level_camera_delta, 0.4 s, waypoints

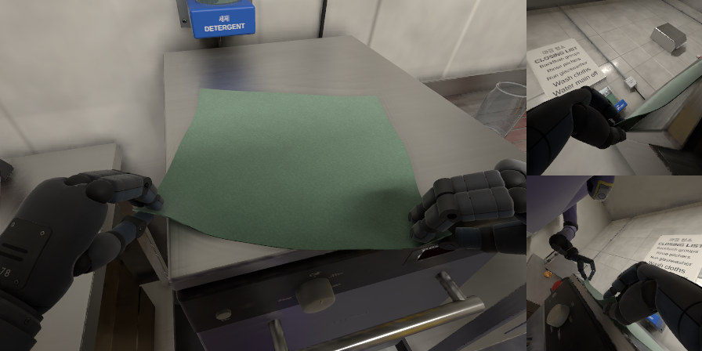R 153 213 152, -76 62 21, -59 -79 18, 0, tips 17 31 106, 26 46 107, 7 46 107. L -119 212 175, 22 62 75, -18 78 -60, 0, tips 17 -29 107, 26 -44 108, 7 -44 108. Head -15 44. Camera 1354, 0 70 72, 100 0 0

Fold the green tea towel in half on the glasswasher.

R502476513488508499500t501511497i500493497m500495498 L501475513490497502500t504463480i500525482m500516490 E500500
